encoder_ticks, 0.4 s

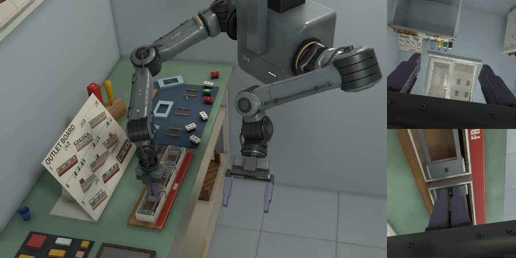R joints 75 14 -102 70 -70 -8 107, 517 -85 64, -1 0 -100, -62 78 1, 8. L joints 142 47 -147 129 -81 -39 -156, 511 431 420, 66 56 -50, -64 77 0, 94. Torso joints 604. Base. Camera 1098 1145 1403, -42 -66 -62, -81 58 -7
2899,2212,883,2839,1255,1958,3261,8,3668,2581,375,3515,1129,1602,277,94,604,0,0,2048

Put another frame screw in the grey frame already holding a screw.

2898,2212,883,2838,1255,1958,3260,23,3669,2581,375,3515,1129,1602,277,94,604,0,0,2048
